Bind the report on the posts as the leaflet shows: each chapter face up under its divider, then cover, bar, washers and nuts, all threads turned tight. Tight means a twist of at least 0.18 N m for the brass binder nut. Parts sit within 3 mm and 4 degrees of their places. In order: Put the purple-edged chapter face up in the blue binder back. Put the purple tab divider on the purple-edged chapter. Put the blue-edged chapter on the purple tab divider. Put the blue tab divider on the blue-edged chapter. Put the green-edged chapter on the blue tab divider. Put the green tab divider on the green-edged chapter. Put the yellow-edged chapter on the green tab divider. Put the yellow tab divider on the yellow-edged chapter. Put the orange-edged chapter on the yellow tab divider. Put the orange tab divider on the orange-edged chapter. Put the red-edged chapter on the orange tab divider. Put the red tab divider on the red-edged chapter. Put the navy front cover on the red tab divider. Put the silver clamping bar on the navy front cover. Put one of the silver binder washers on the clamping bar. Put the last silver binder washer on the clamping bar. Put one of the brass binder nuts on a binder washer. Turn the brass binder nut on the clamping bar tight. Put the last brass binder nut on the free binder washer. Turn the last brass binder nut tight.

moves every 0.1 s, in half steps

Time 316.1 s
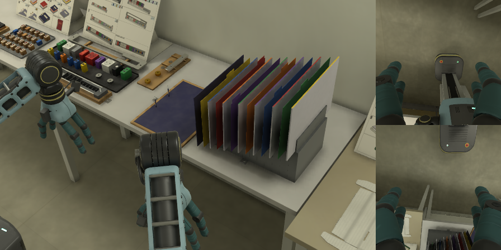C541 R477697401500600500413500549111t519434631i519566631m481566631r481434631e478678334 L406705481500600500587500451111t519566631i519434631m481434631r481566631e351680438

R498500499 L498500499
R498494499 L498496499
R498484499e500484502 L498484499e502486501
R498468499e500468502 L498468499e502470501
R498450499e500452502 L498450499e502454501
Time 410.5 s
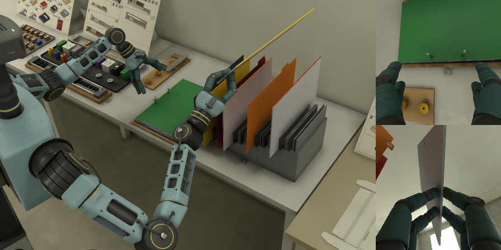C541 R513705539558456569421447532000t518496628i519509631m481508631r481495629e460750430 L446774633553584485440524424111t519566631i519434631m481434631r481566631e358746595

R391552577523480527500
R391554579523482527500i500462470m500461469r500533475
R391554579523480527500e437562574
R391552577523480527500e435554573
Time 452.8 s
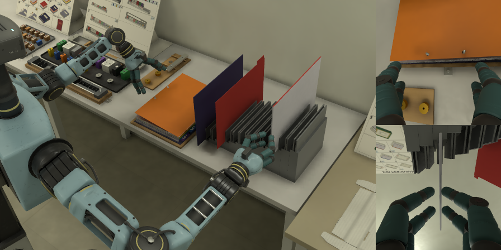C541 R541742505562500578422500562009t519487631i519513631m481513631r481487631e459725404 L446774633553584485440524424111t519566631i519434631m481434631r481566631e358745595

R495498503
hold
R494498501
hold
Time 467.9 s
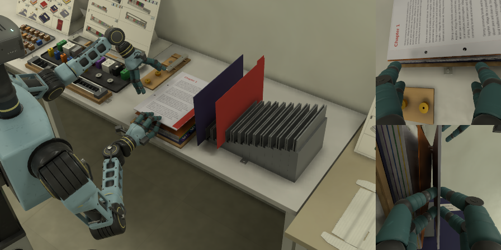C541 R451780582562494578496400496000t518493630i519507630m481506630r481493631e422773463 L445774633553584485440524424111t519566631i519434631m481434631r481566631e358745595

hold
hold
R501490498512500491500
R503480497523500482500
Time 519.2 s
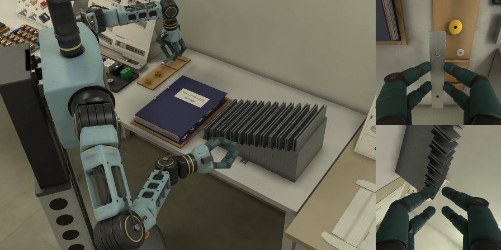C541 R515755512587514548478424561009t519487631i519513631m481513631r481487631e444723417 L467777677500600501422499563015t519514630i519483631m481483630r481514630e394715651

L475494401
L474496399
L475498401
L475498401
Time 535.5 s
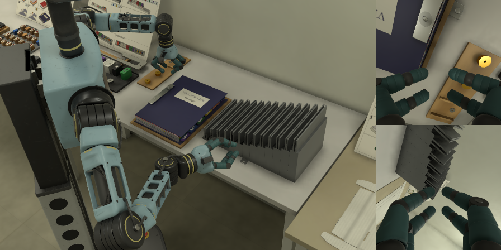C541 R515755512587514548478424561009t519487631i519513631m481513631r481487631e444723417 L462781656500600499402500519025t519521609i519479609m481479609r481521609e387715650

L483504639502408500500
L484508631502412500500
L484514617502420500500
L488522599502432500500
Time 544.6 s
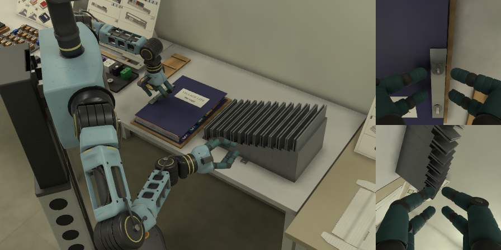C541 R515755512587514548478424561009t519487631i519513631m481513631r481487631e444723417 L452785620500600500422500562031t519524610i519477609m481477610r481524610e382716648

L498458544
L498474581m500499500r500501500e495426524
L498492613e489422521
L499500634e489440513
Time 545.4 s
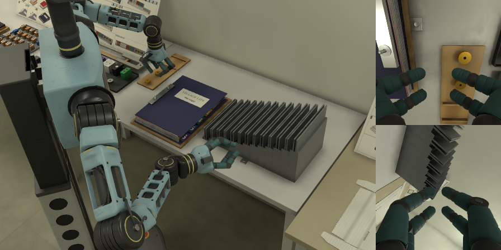C541 R515755512587514548478424561009t519487631i519513631m481513631r481487631e444723417 L452782655500600499422501562033t519525610i519475610m481475610r481525610e379702652

L497532593
L497536583504498501500
L497538575
L498536562
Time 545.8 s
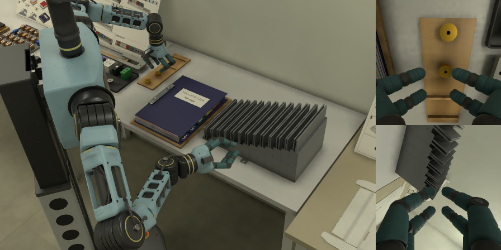C541 R515755512587514548479424561009t519487631i519513631m481513631r481487631e444723417 L451788669500600500421500562033t519525610i519475610m481475610r481525610e382703653

L499526539502500500500
L498514519
hold
hold
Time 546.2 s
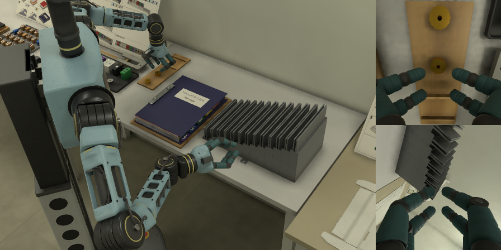C541 R515755512587514548479424561009t519487631i519513631m481513631r481487631e444723417 L451791673500600500421500562033t519525610i519475610m481475610r481525610e383708652

hold
L500514498
L499528496
L499534496
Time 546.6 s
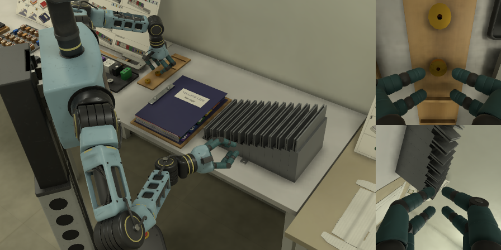C541 R515755512587514548479424561009t519487631i519513631m481513631r481487631e444723417 L451793672500600500421500562033t519525610i519475610m481475610r481525610e383709651

L499528496500502500500
L500518498
hold
hold
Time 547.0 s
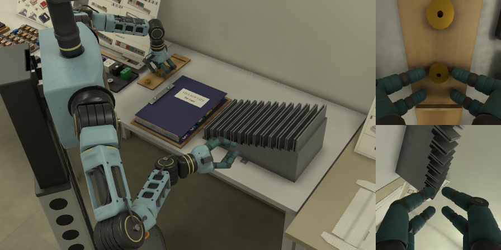C541 R515755512587514548478424561009t519487631i519513631m481513631r481487631e444723417 L452797672500600500422500563033t519525610i519475610m481475610r481525610e384713650

Lt500496499i500504499m500504499r500496499
hold
Lt500495499i500505499m500504499r500496499
L498498499t500495500i500505500m500505500r500495500
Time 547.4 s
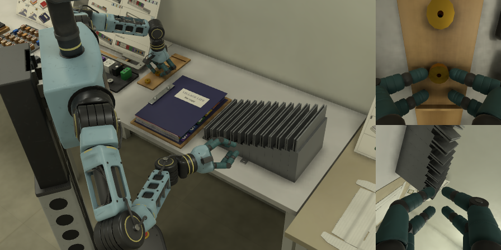C541 R515755512587514548478424561009t519487631i519513631m481513631r481487631e444723417 L452797672500600500422500563025t519521609i519479609m481479609r481521609e384713650

Lt500495500i500505500m500505500r500495500
Lt500499500i500502500m500505500r500495500
Lt500501500i500499500m500505500r500495500
Lm500505500r500495500
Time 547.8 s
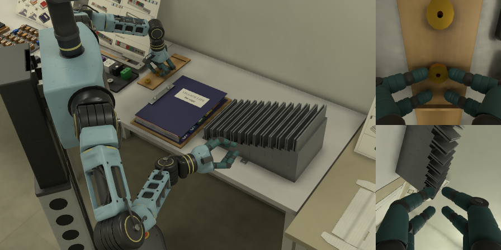C541 R515755512587514548478424561009t519487631i519513631m481513631r481487631e444723417 L452797672500600500422500563023t519519609i519480610m481484609r481516609e384713650

Lm500505500r500495500
Lm500505500r500495500
Lm500505500r500495500
Lm500505500r500495500
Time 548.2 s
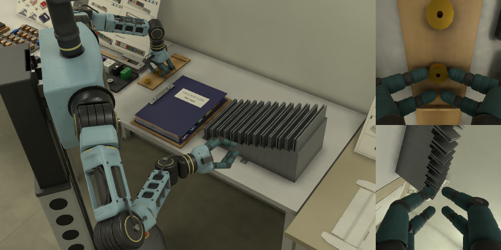C541 R515755512587514548478424561009t519487631i519513631m481513631r481487631e444723417 L451797672500600500422500563024t519520609i519480609m481490609r481510609e384713650

Lm500505500r500495500
Lm500505500r500495500
Lt500498499i500503499m500501499r500499499
Lt500495497i500508496m500504496r500496496
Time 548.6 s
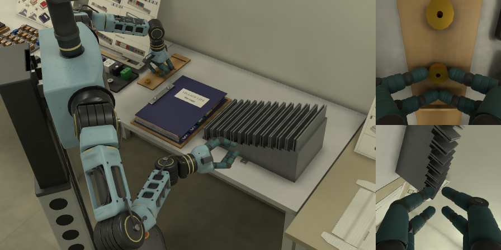C541 R515755512587514548478424561009t519487631i519513631m481513631r481487631e444723417 L451797672500600500422500563022t519519609i519480609m481493609r481507609e384713650

Lt500492496i500511494m500508493r500492493
Lr500492493
hold
Li500510494
hold
Lr500493495
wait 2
L500490498
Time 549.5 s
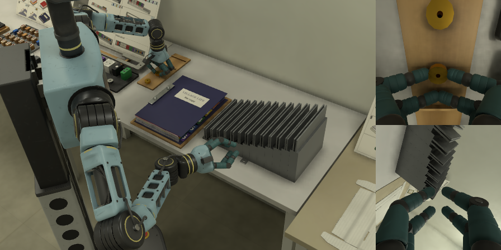C541 R515755512587514548478424561009t519487631i519513631m481513631r481487631e444723417 L451797672500600500422500563019t519517608i519482609m481495608r481506607e384713650

L500480498
L499468496
L500456492
L509446475
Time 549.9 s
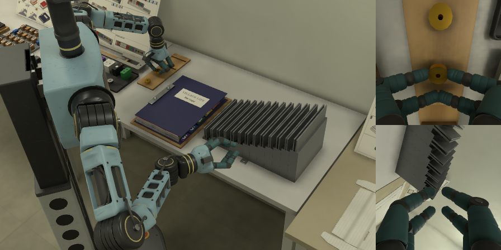C541 R515755512587514548478424561009t519487631i519513631m481513631r481487631e444723417 L452793672500600500422500563019t519517608i519482609m481495608r481506607e383709651

L518438455
L527436432
L534440418
L538458409
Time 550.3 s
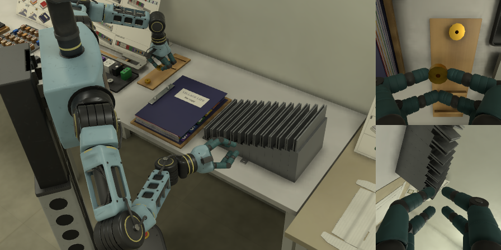C541 R515755512587514548478424561009t519487631i519513631m481513631r481487631e444723417 L456783663500600501422499563019t519517608i519482609m481495608r481506607e384704653

L540476406
L541492404
L541500404
L539502411
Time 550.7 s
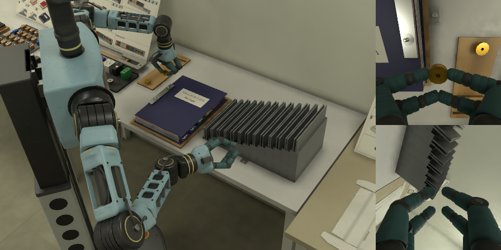C541 R515755512587514548479424561009t519487631i519513631m481513631r481487631e444723417 L462780648500600501422499562019t519517608i519482609m481495608r481506607e387712651

L533502422
L521502448
L510500473
hold
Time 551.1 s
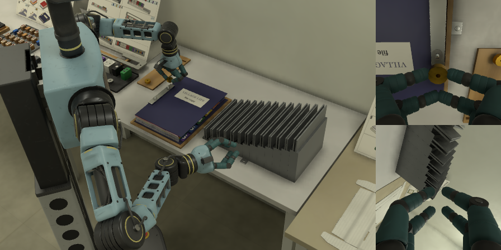C541 R515755512587514548479424561009t519487631i519513631m481513631r481487631e444723417 L467781638500600501422499563019t519517608i519482609m481495608r481506607e391719649

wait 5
L498500499
hold
hold
L487502489
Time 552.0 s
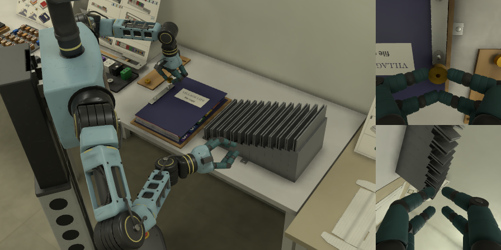C541 R515755512587514548478424561009t519487631i519513631m481513631r481487631e444723417 L467781638500600500422500563019t519517608i519482609m481495608r481506607e391719649

L479506480
L481508480
L487508489
L495508495
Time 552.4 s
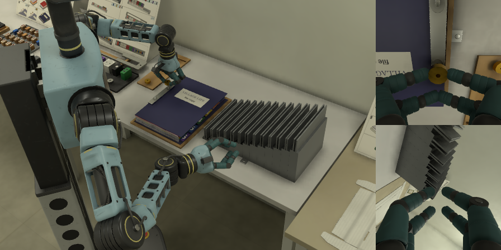C541 R515755512587514548478424561009t519487631i519513631m481513631r481487631e444723417 L464782635500600500422500563019t519517608i519482609m481495608r481506607e389718649

L498508499
L498508499
L498510499
L498514499
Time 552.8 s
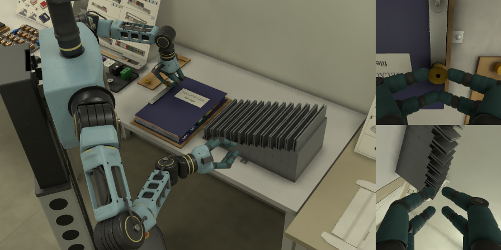C541 R515755512587514548478424561009t519487631i519513631m481513631r481487631e444723417 L464784635500600500422500563019t519517608i519482608m481495608r481506607e389719648

L498518500
hold
L498506500
hold
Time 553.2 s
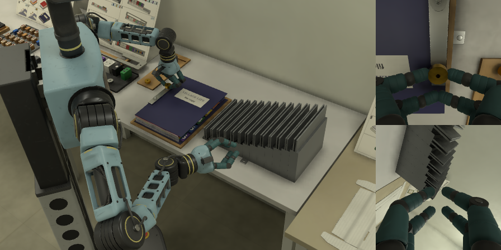C541 R515755511587514548479424561009t519487631i519513631m481513631r481487631e444723417 L464786635500600500422500563018t519517608i519482608m481495608r481506607e390720648

hold
L503502495500544500500t500493496i500512492m500509493r500491493
L508502490500588500500t500489492i500518486m500514487r500486487
L510502483500624500500t500488491i500519484m500516485r500484485
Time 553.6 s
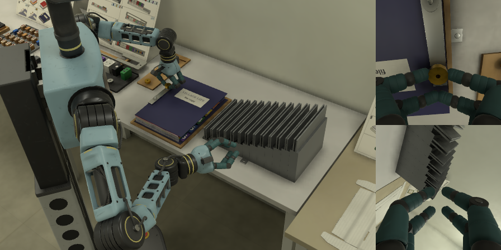C541 R515755512587514548479424561009t519487631i519513631m481513631r481487631e444723417 L465786634499600500435500576018t519517608i519483608m481495607r481505607e390720648

L508502480500638498500t500488492i500519485
L505500478500642498500
L500500475500642498500
L496500476500642500500
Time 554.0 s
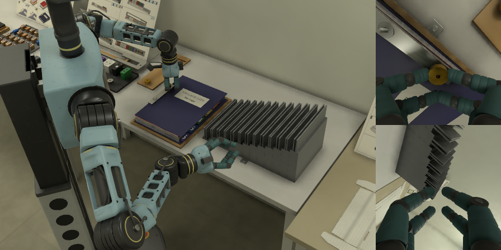C541 R515755512587514548478424561009t519487631i519513631m481513631r481487631e444723417 L466786631500600500507500600017t519516607i519483607m481495607r481505607e393718649

L491500478500642500500
L487500478500642500500
L483500481500640498500
L480500484500640498500
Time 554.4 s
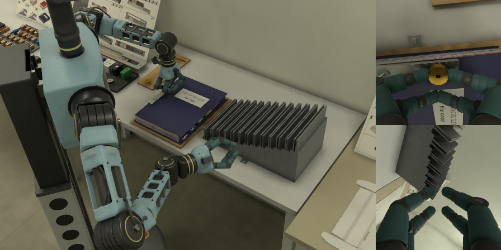C541 R515755512587514548478424561009t519487631i519513631m481513631r481487631e444723417 L464786628500600500576500565017t519516607i519483607m481495607r481505607e393715651

L478500487500636498500
L479500490500618500500
L482500494500594500500
L488500495500560500500
